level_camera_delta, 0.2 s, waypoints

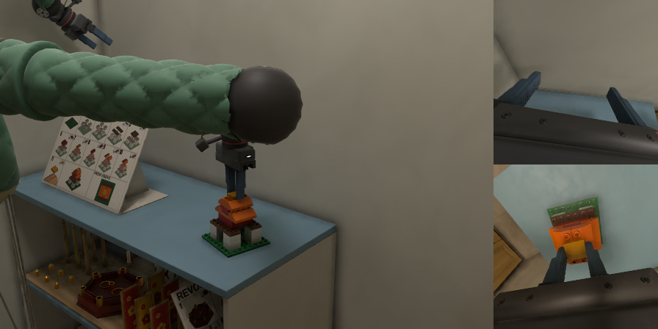R -33 504 1269, 0 100 0, -56 0 83, 31. L -498 203 1883, 65 64 42, 65 -18 -74, 110. Base. Camera 643, 0 32 95, 100 1 0

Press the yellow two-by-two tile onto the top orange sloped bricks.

R499509500500500500490 L499500499 B500500500
